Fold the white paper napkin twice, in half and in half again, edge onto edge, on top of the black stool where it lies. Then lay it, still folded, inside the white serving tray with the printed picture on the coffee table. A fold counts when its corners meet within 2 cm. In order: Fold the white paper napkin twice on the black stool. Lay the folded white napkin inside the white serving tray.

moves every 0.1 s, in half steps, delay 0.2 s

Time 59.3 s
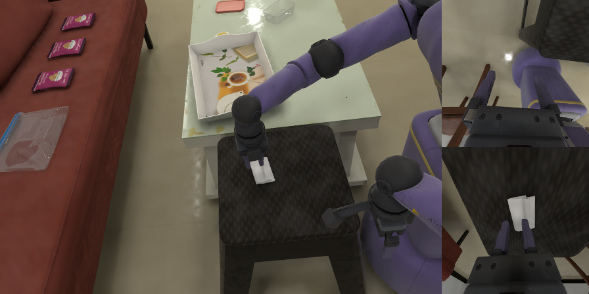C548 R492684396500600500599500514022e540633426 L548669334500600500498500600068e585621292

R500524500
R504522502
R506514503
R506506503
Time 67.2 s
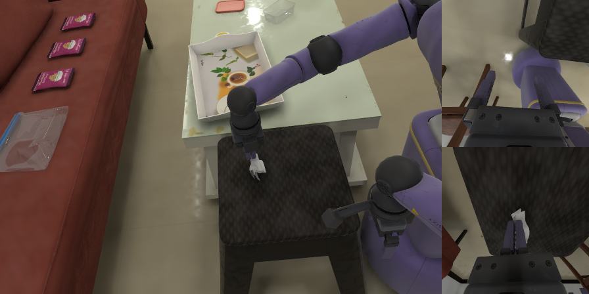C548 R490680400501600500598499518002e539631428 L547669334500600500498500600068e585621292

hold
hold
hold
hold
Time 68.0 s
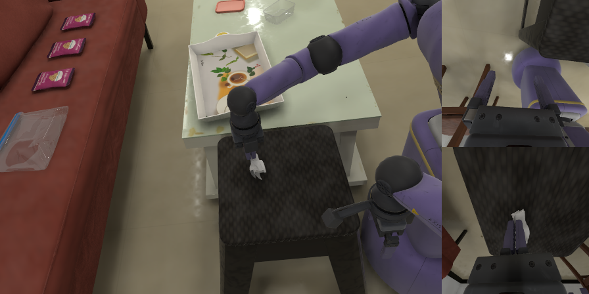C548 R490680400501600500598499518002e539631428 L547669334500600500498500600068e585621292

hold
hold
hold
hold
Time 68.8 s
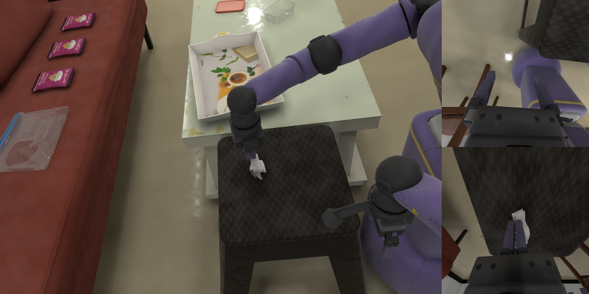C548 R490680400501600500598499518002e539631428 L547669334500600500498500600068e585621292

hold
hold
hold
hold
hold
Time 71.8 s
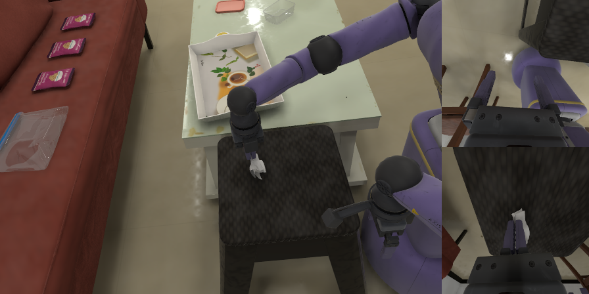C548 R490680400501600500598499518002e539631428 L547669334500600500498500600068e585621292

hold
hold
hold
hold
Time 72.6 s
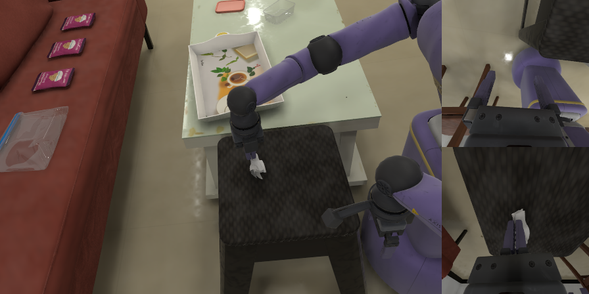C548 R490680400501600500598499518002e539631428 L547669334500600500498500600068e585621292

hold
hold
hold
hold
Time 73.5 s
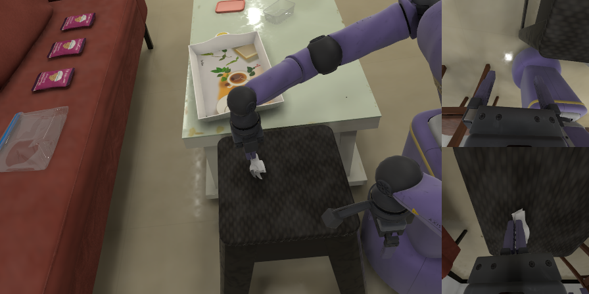C548 R490680400501600500598499518002e539631428 L547669334500600500498500600068e585621292

hold
hold
hold
hold
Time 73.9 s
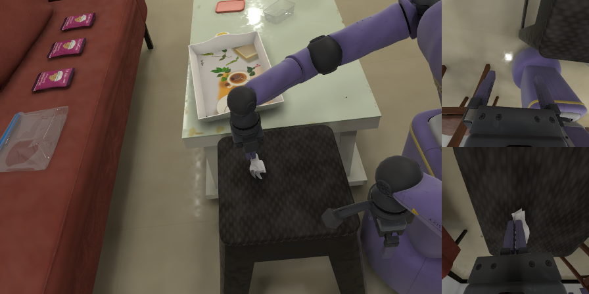C548 R490680400501600500598499518002e539631428 L547669334500600500498500600068e585621292

hold
hold
hold
hold
hold
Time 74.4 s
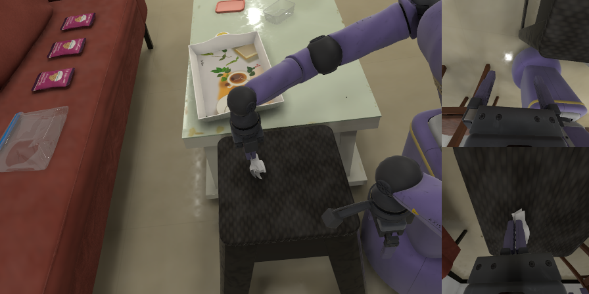C548 R490680400501600500598499518002e539631428 L547669334500600500498500600068e585621292

hold
hold
hold
hold
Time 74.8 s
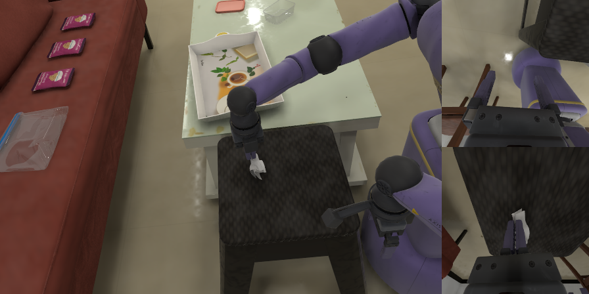C548 R490680400501600500598499518002e539631428 L547669334500600500498500600068e585621292

hold
hold
hold
hold
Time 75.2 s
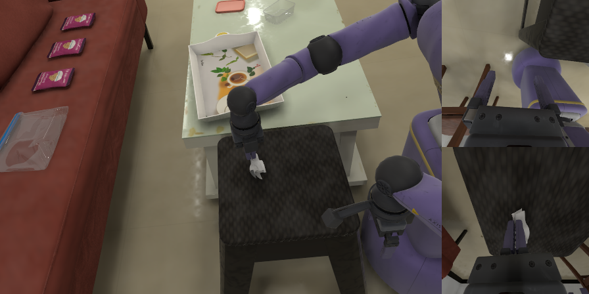C548 R490680400501600500598499518002e539631428 L547669334500600500498500600068e585621292

hold
hold
hold
hold
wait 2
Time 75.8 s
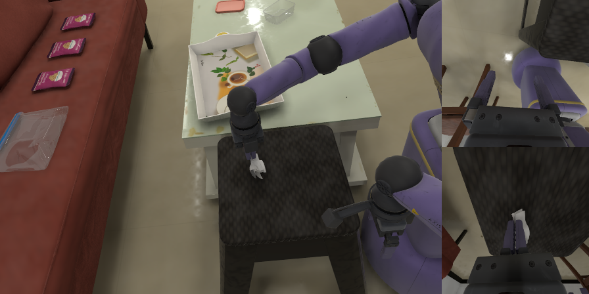C548 R490680400501600500598499518002e539631428 L547669334500600500498500600068e585621292

hold
hold
hold
hold
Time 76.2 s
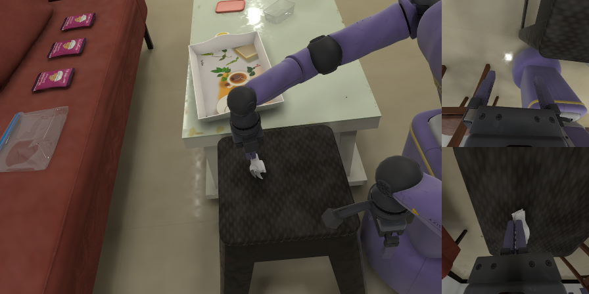C548 R490680400501600500598499518002e539631428 L547669334500600500498500600068e585621292

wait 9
R508490525500506504500
R509482553499510508500
R508478577499510510500
R511478592501510510500
R510480598501512510500
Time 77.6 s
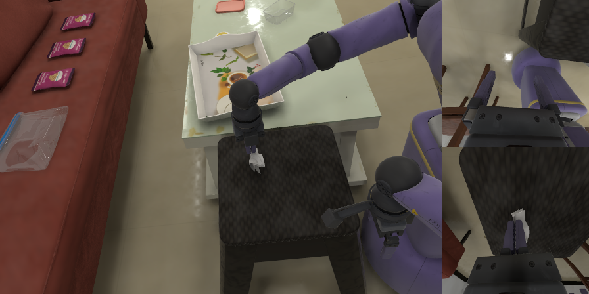C548 R491679405497600500599503514002e540633436 L547669334500600500498500600068e585621292

R510482600501512508500
R510486602501510508500
R510490602501510510500
R510494600501512510500
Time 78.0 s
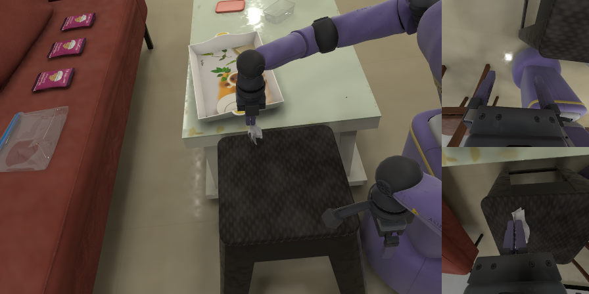C548 R492674426490599501599510506002e545635455 L547669334500600500498500600068e586621292

R510496600501512510500
R510500602501510510500
R508504599501510510500
R508510597501512510500
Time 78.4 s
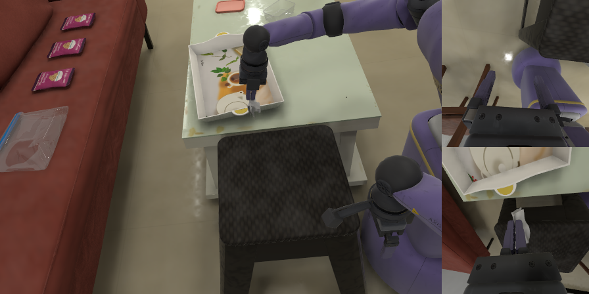C548 R494673449482598502598518498002e554634469 L547669334500600500498500600068e586621292

R510518598501512510500
R511530592501510512500
R509540585501510512500
R507550571503512510500
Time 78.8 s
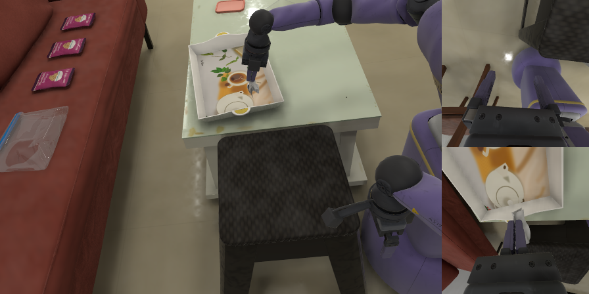C548 R495676471475597504596525489002e563633478 L547668334500600500498500600068e586621292

R505556551503512510500
R503550528501512510500
R503538512501510510500
R502520502
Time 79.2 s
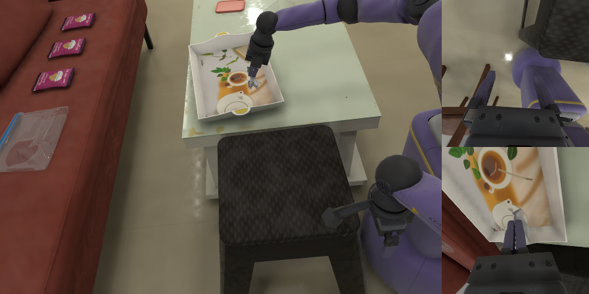C548 R496687487468594507593533482002e567635480 L547668334500600500498500600068e585621292

hold
R502500498
hold
hold
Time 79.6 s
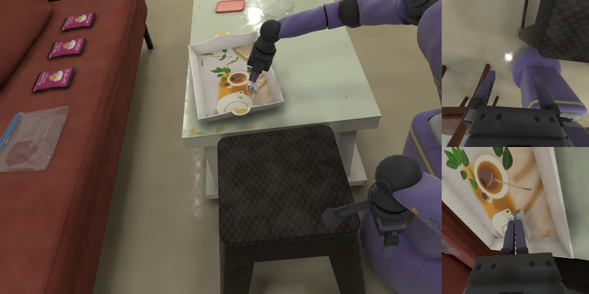C548 R496692489464593509590537478002e568637479 L547668334500600500498500600068e585621292

hold
hold
hold
hold
hold
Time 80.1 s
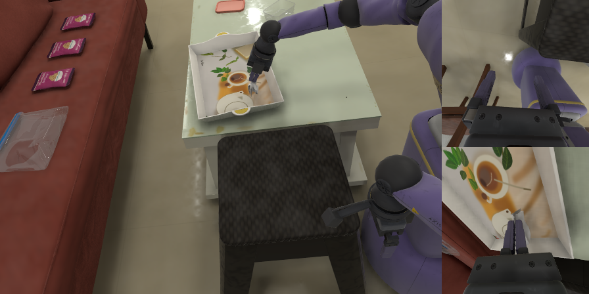C548 R496692489464593509590537478002e568637479 L547668334500600500498500600068e585621292

hold
hold
hold
hold
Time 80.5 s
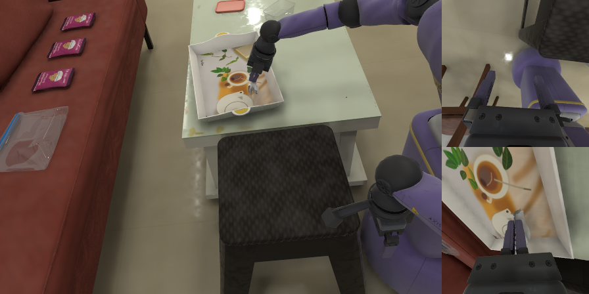C548 R496692489464593509590537478002e568637479 L547668334500600500498500600068e585621292

hold
hold
hold
hold
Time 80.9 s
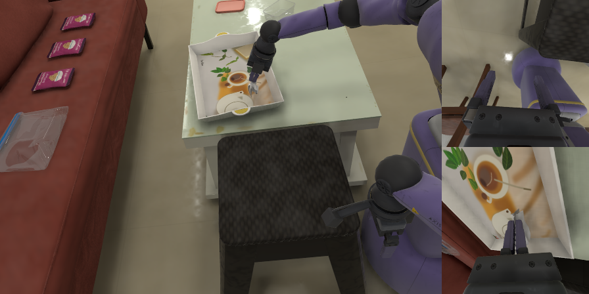C548 R496692489464593509590537478002e568637479 L547668334500600500498500600068e585621292

hold
hold
hold
hold
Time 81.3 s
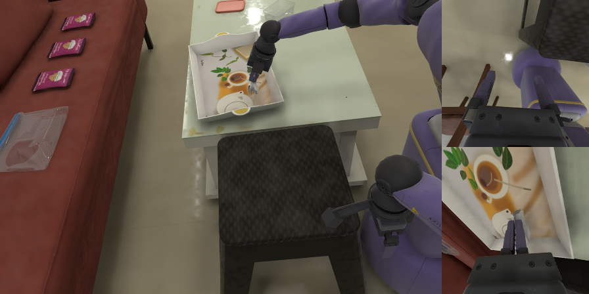C548 R496692489464593509590537478002e568637479 L547668334500600500498500600068e585621292

hold
hold
hold
hold
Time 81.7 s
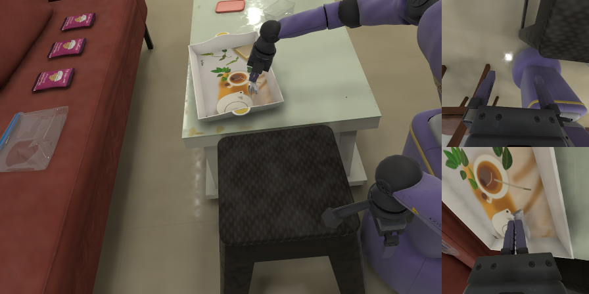C548 R496692489464593509590537478002e568637479 L547668334500600500498500600068e585621292

hold
hold
hold
hold
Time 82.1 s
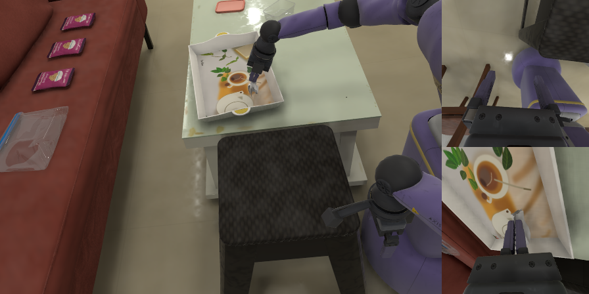C548 R496692489464593509590537478002e568637479 L547668334500600500498500600068e585621292

hold
hold
hold
hold
hold
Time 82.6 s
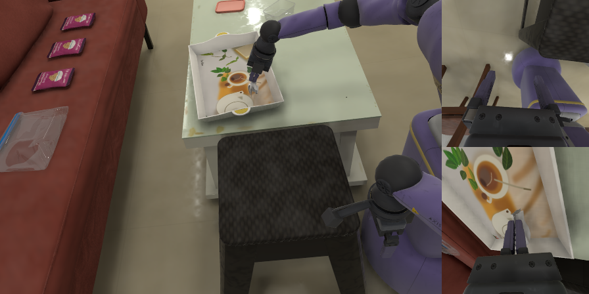C548 R496692489464593509590537478002e568637479 L547668334500600500498500600068e585621292

hold
hold
hold
hold
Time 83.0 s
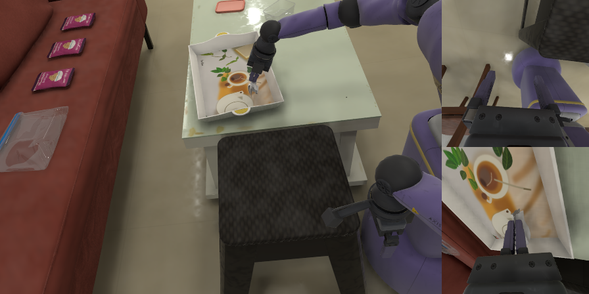C548 R496692489464593509590537478002e568637479 L547668334500600500498500600068e585621292

hold
hold
hold
hold
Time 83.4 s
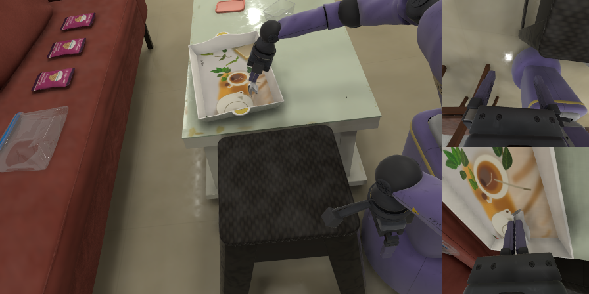C548 R496692489464593509590537478002e568637479 L547668334500600500498500600068e585621292

hold
hold
hold
hold
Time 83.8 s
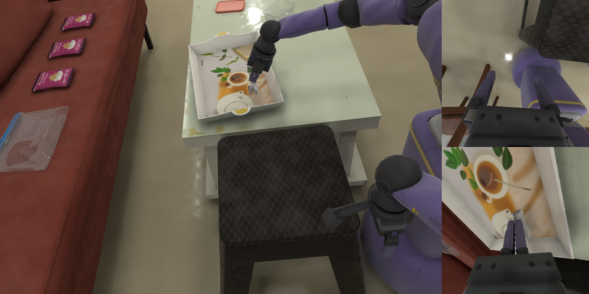C548 R496692489464593509590537478002e568637479 L547668334500600500498500600068e585621292

hold
hold
hold
hold
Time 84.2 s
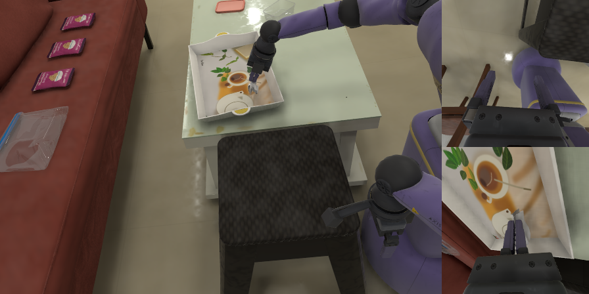C548 R496692489464593509590537478002e568637479 L547668334500600500498500600068e585621292

hold
hold
hold
hold
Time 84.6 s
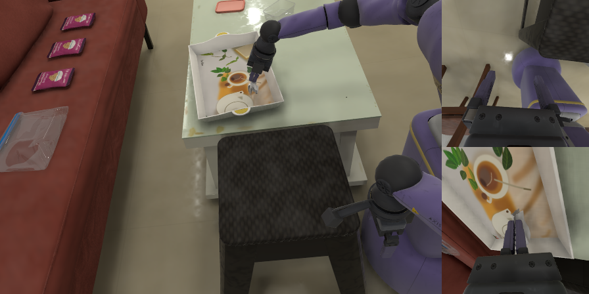C548 R496692489464593509590537478002e568637479 L547668334500600500498500600068e585621292

hold
hold
hold
hold
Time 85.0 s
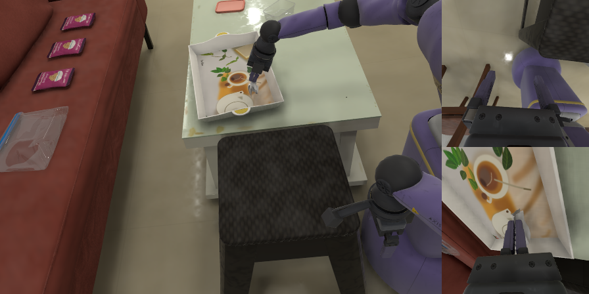C548 R496692489464593509590537478002e568637479 L547668334500600500498500600068e585621292

hold
hold
hold
hold
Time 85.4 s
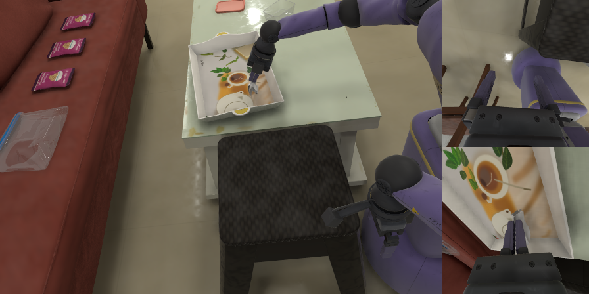C548 R496692489464593509590537478002e568637479 L547668334500600500498500600068e585621292

hold
hold
hold
hold
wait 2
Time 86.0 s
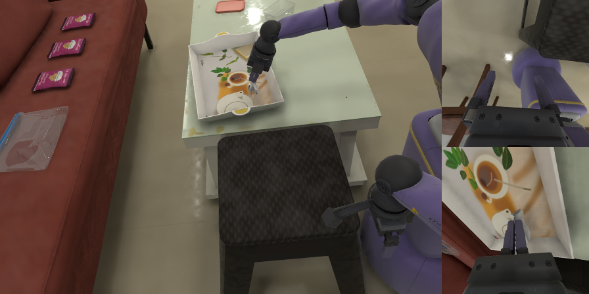C548 R496692489464593509590537478002e568637479 L547668334500600500498500600068e585621292

hold
hold
hold
hold
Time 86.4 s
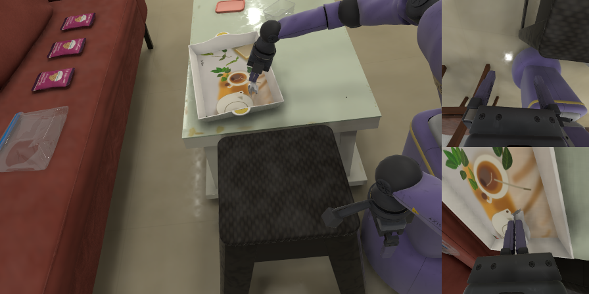C548 R496692489464593509590537478002e568637479 L547668334500600500498500600068e585621292

hold
hold
hold
hold
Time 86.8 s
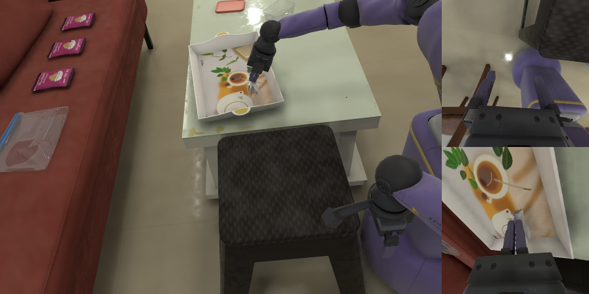C548 R496692489464593509590537478002e568637479 L547668334500600500498500600068e585621292

hold
hold
hold
hold
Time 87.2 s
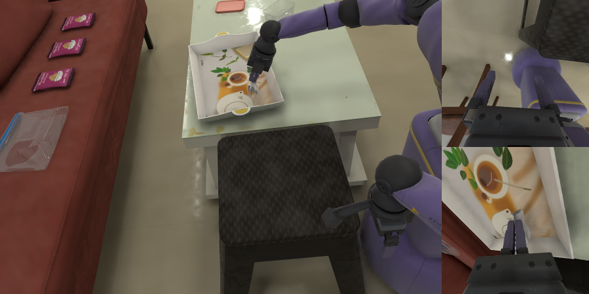C548 R496692489464593509590537478002e568637479 L547668334500600500498500600068e585621292

hold
hold
hold
hold
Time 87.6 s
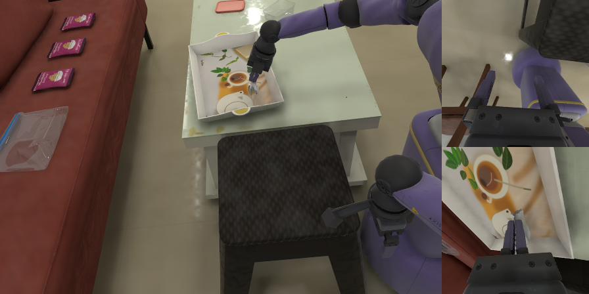C548 R496692489464593509590537478002e568637479 L547668334500600500498500600068e585621292

hold
hold
hold
hold
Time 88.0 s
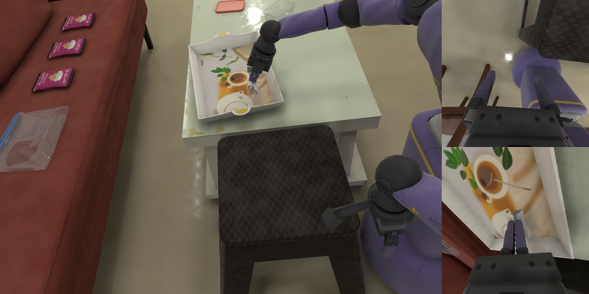C548 R496692489464593509590537478002e568637479 L547668334500600500498500600068e585621292

hold
hold
hold
hold
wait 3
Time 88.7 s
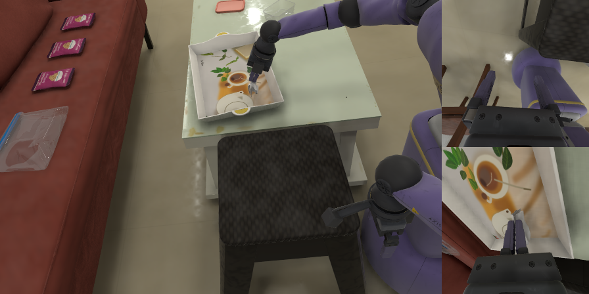C548 R496692489464593509590537478002e568637479 L547668334500600500498500600068e585621292

hold
hold
hold
hold
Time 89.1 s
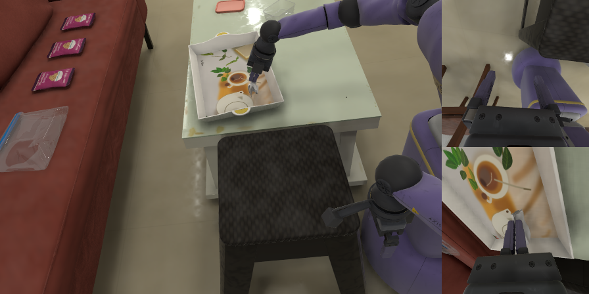C548 R496692489464593509590537478002e568637479 L547668334500600500498500600068e585621292

hold
hold
hold
hold
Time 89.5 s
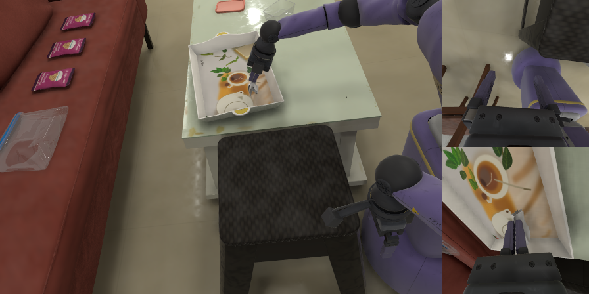C548 R496692489464593509590537478002e568637479 L547668334500600500498500600068e585621292

hold
hold
hold
R504504498
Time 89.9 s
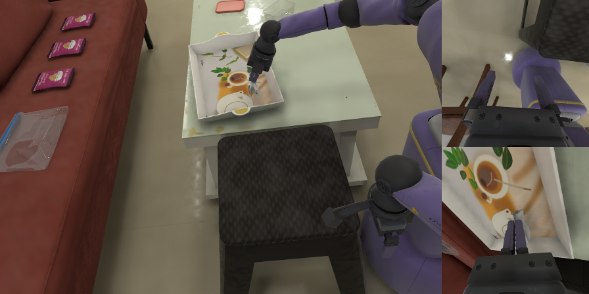C548 R496692489464593509590537478002e568637479 L547668334500600500498500600068e585621292

R506512499
R498514500500502502500
R488512503
R483510504
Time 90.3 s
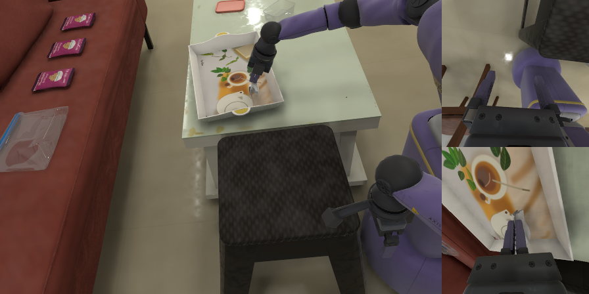C548 R496694489464593509590537478002e568638479 L547668334500600500498500600068e585621292

R481512504
R481514504
R484516502
R490516501
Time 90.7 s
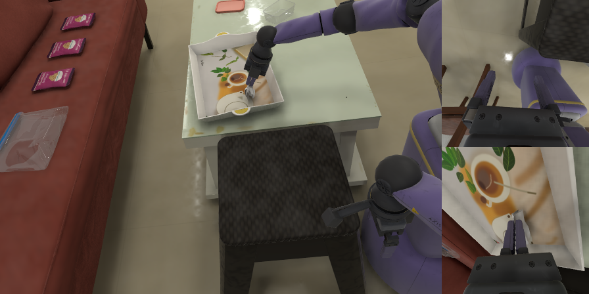C548 R492697490464593509590537477002e563640475 L547668334500600500498500600068e585621292

R496514500
R500508500
R502504498
hold
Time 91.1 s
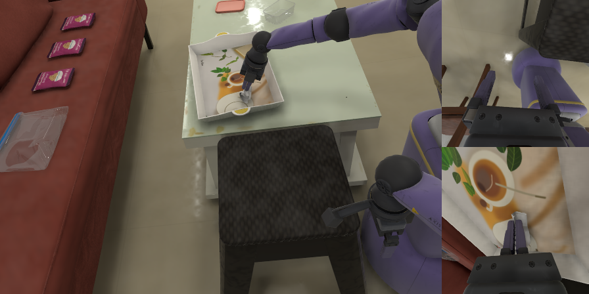C548 R489701491463593509590538477002e557640469 L547668334500600500498500600068e585621292

hold
hold
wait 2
R503496494
hold
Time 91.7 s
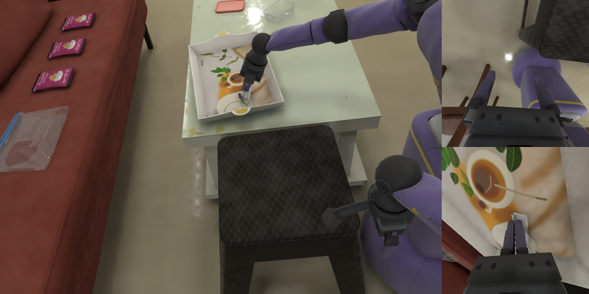C548 R489702491463593509590538477002e556640468 L547668334500600500498500600068e586621292

hold
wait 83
R504494496500500500514
R506488497
R510480497
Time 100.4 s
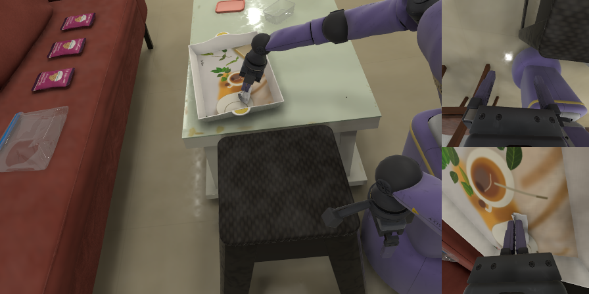C548 R488702490463593509590538477002e556640468 L547668334500600500498500600068e585621292

R513470495
R517454496
R519444496
R515462495
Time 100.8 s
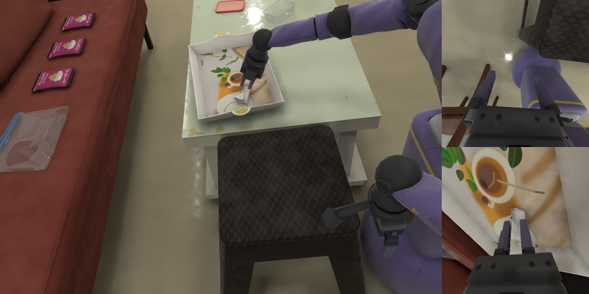C548 R490697490463593509590538477016e560640471 L547668334500600500498500600068e586621292

hold
hold
hold
hold
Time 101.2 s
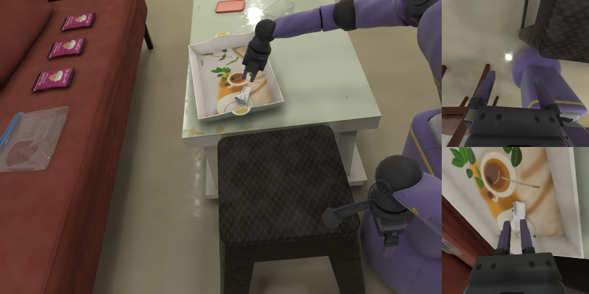C548 R492691489464593509590538477016e565638477 L547668334500600500498500600068e585621292

hold
R500498500
hold
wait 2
R485504486503510508484
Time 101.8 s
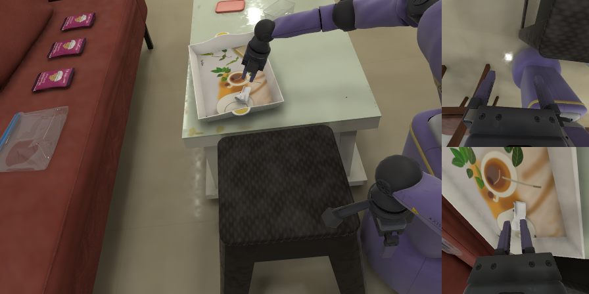C548 R491691489464593509590538477016e564638476 L547668334500600500498500600068e585621292

R467508470506520517500e480510480
R459510464508524519500
R463510466506524519500
R474512479505514513500
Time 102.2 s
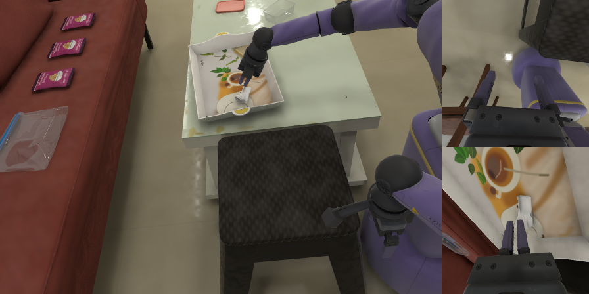C548 R486693485458589516584545470000e563639474 L547668334500600500498500600068e585621292

R484514494503504506500
R488516501501500506500
R490516503501500506500
R490514501504500504500
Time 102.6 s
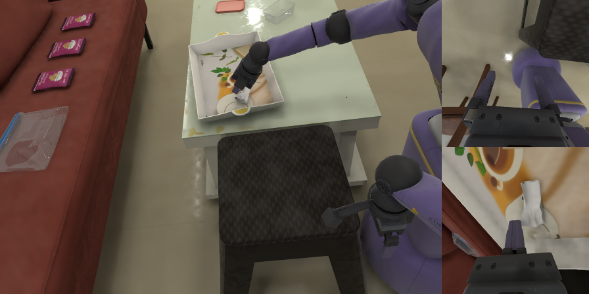C548 R480696482452585522577553464000e558641469 L547668334500600500498500600068e585621292

R492514501504500504500
R498512502
R500510500
hold
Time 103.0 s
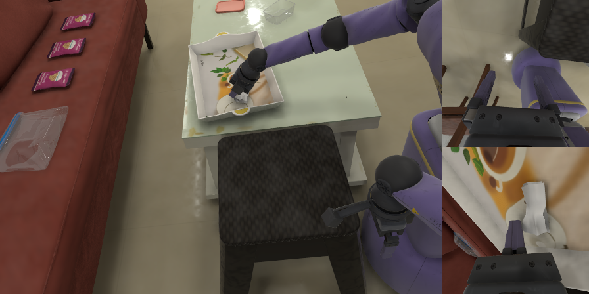C548 R478700482450583524575556465000e555643464 L547668334500600500498500600068e586621292

hold
hold
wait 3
R506496499
hold
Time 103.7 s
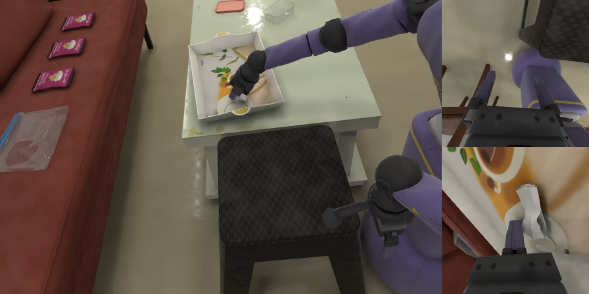C548 R477702483449583524575556465000e554643462 L547668334500600500498500600068e586621292

hold
hold
R504486498
R506474499
R512464499498500498500
